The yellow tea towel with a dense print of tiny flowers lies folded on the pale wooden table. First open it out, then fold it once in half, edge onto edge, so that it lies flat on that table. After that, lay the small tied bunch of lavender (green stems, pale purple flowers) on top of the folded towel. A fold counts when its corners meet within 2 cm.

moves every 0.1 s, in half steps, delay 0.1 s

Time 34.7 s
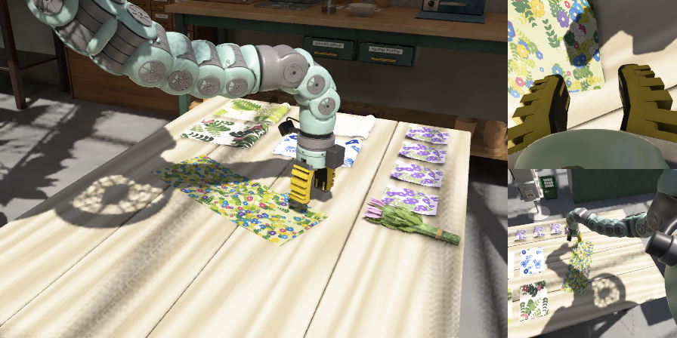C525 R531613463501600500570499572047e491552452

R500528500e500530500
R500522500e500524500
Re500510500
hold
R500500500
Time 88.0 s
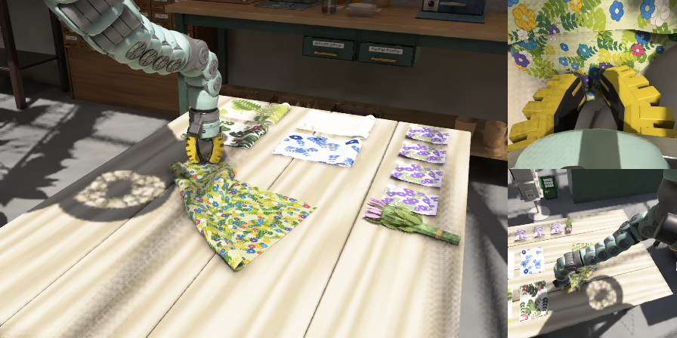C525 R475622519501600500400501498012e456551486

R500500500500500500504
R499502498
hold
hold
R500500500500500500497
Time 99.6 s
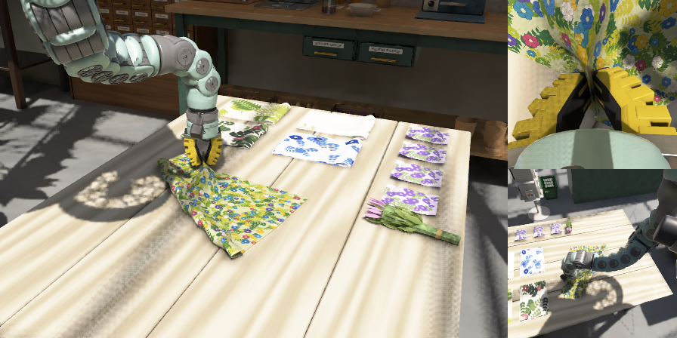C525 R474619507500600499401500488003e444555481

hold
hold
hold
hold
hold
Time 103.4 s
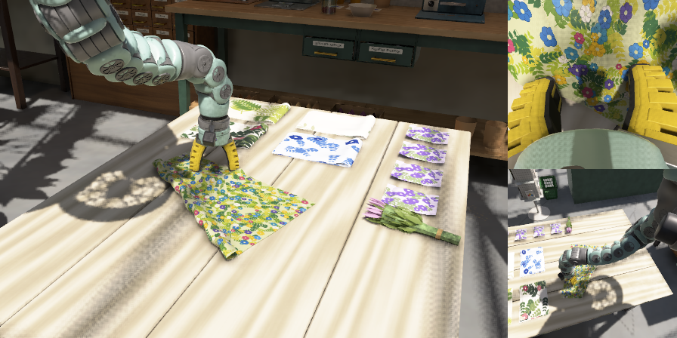C525 R481622508499600500401499489060e454555480

R504502498
hold
hold
hold
R501494497
R501484497
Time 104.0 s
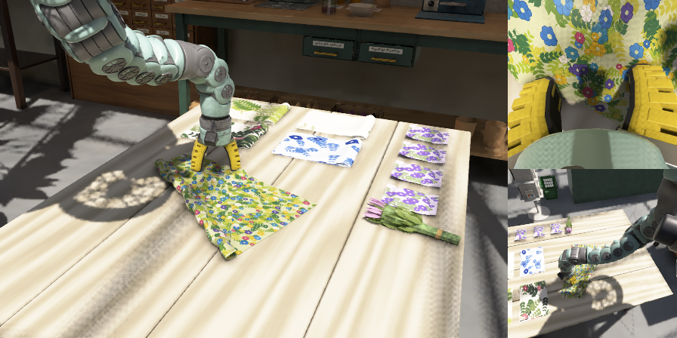C525 R481622508499600500401499489060e454555480

R503468501
R505454502499500498500
R502440499
R502438499
R499460498
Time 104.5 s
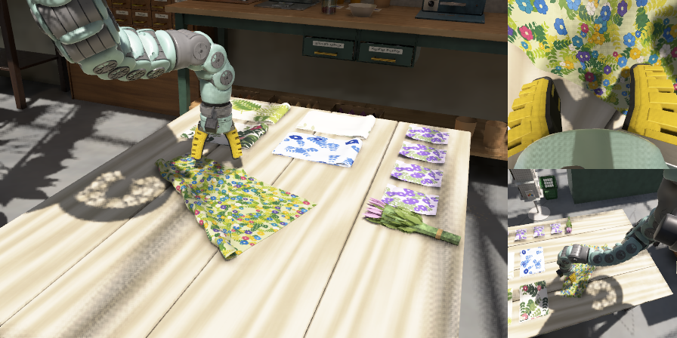C525 R481611508500600500401500489061e449550483

R500484500
hold
hold
R497524497500500500490
R495546493499500498484
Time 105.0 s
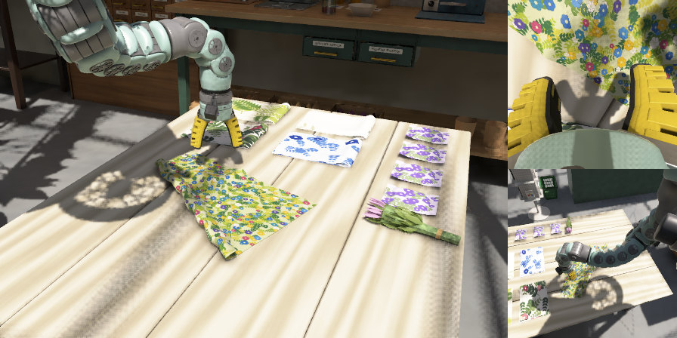C525 R482607508500600500401500489061e449550483

R494552490498500496500
R497540493
R498524494
R501508497502500499500
hold
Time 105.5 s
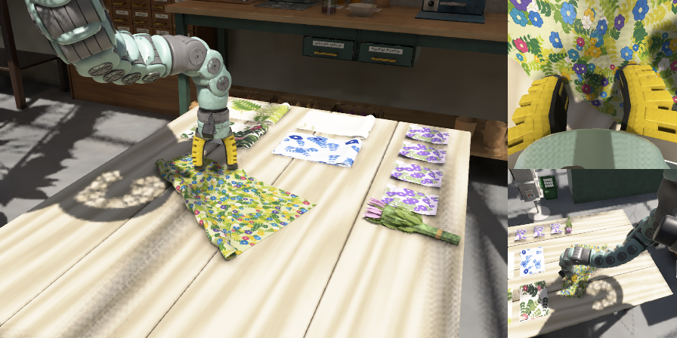C525 R481618506502600499401501489047e449555481

hold
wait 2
R500502500
R500504500502498499500
R502504499
R502506499501500497500
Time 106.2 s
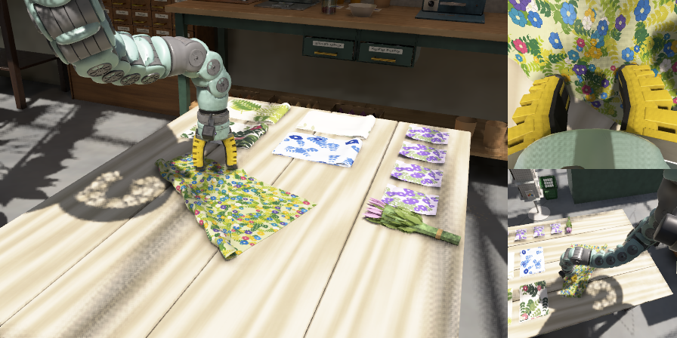C525 R481618506502600500401502488047e448555480

R502506499
R497510499
R499512498
R500512500
R500510500
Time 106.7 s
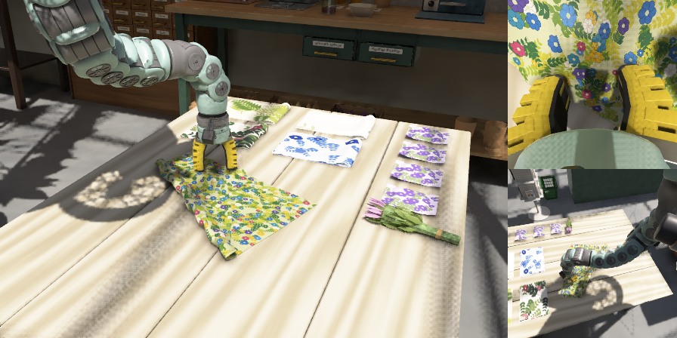C525 R481620506503600500401503488047e449556480

R500510500
R500512500
R500500500
hold
hold
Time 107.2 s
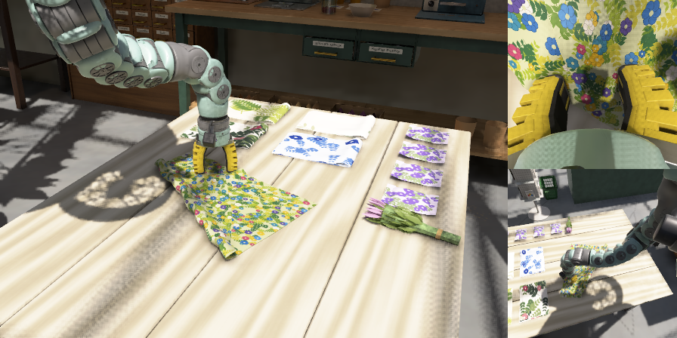C525 R481621506503600500401503488046e449556480

hold
hold
hold
R497502499
R495502498500500500460
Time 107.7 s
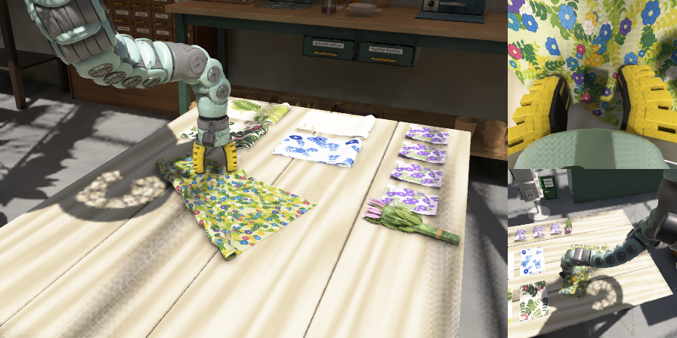C525 R481621506503600500401503488046e449556480

R492502497
R490502498
R487502499
R486502497
R488502496
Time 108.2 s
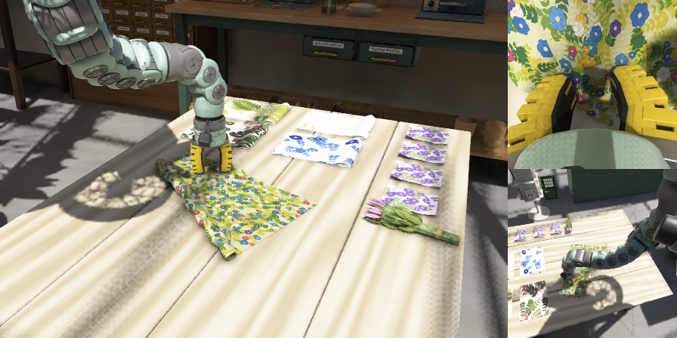C525 R478621506503600501401503488026e446557480

R488502498
R488502498
R488502498
R490502498
R494502500
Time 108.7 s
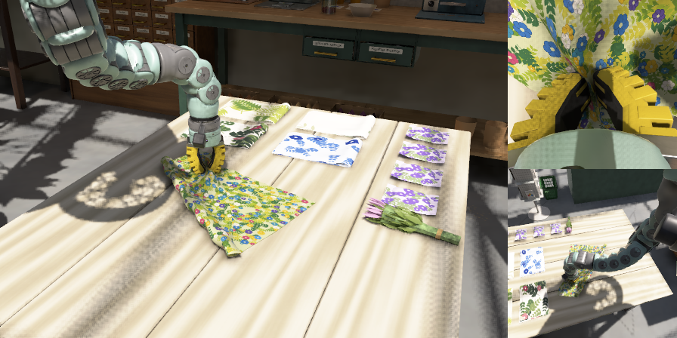C525 R476621505503600501401503488005e443557480

R496502500500500500497
R498500501
R498498501
R500496500
R500496500
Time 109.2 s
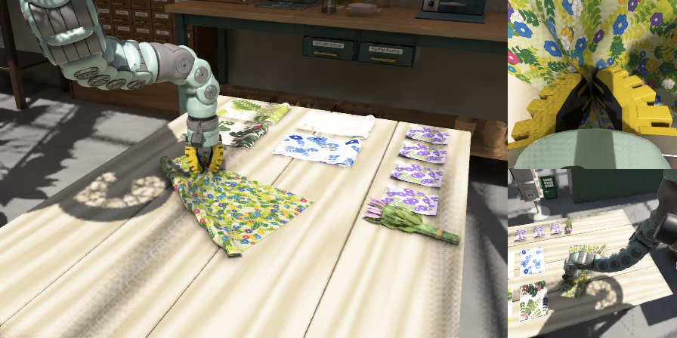C525 R475621505503600501401503488003e442557480

R500496500
R500496500
R500496500
R502496499
R502498499
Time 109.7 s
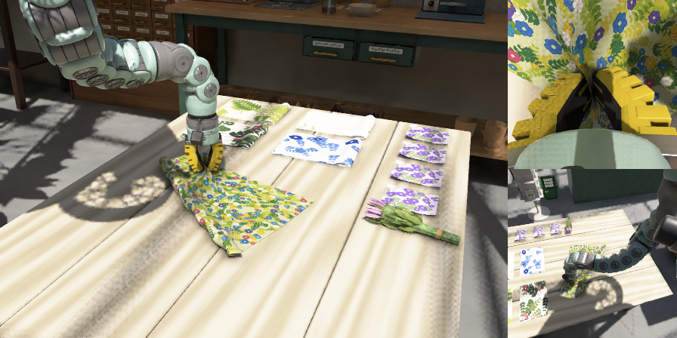C525 R475620505503600501401503488002e442557480

hold
hold
R500490500
R500478500
R500470500
R502472499
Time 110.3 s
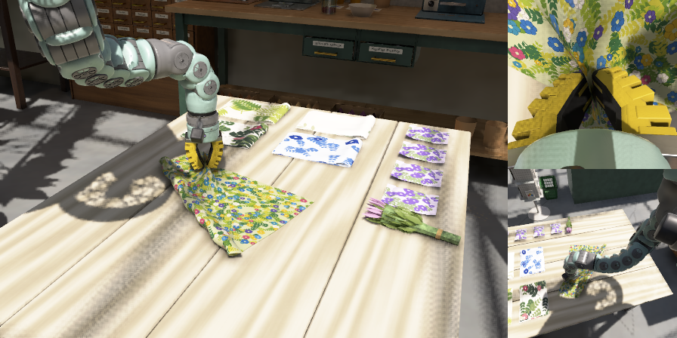C525 R475617505503600501401503488002e441555481

R499482498
hold
hold
hold
hold
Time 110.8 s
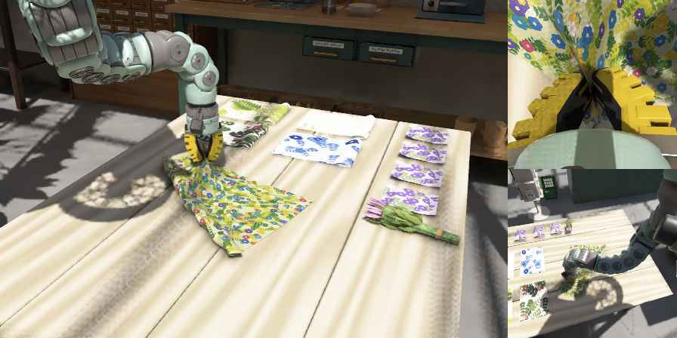C525 R475614505503600501401503488002e440554481

hold
R501514502500500504500
R501528502499500507500
R503530501498500505500
R498524501
R498514501
